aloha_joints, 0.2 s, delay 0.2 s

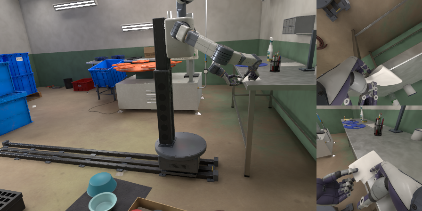R joints 60 31 -83 84 102 -43 -2, 509 9 814, -44 35 -83, 67 75 -3, 69, tips 15 -12 123, 16 100 126, 6 44 74, -10 40 67, -21 39 60. L joints 47 24 -101 112 -9 -93 -74, 477 64 801, 99 11 0, -1 3 100, 16, tips 15 -25 124, 15 -69 125, 6 -44 74, -10 -41 66, -21 -40 59. Torso joints 687. Base. Camera 302 -1618 1146, -27 91 -30, 96 26 -7
[0.828, 0.419, -1.764, 1.949, -0.163, -1.620, -1.299, 0.17, 0.015, -0.025, 0.124, 0.015, -0.069, 0.125, 0.006, -0.044, 0.074, -0.010, -0.041, 0.066, -0.021, -0.040, 0.059, 1.049, 0.548, -1.442, 1.460, 1.772, -0.747, -0.033, 0.72, 0.015, -0.012, 0.123, 0.016, 0.100, 0.126, 0.006, 0.044, 0.074, -0.010, 0.040, 0.067, -0.021, 0.039, 0.060, 0.687, 0.000, 0.000, 0.000]

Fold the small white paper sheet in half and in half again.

[0.830, 0.380, -1.766, 1.925, -0.161, -1.609, -1.316, 0.18, 0.015, -0.024, 0.124, 0.015, -0.069, 0.125, 0.006, -0.044, 0.075, -0.010, -0.040, 0.065, -0.022, -0.040, 0.059, 1.051, 0.543, -1.448, 1.453, 1.770, -0.756, -0.027, 0.70, 0.015, -0.012, 0.123, 0.015, 0.095, 0.126, 0.006, 0.044, 0.075, -0.010, 0.040, 0.066, -0.022, 0.039, 0.060, 0.686, 0.000, 0.000, 0.000]
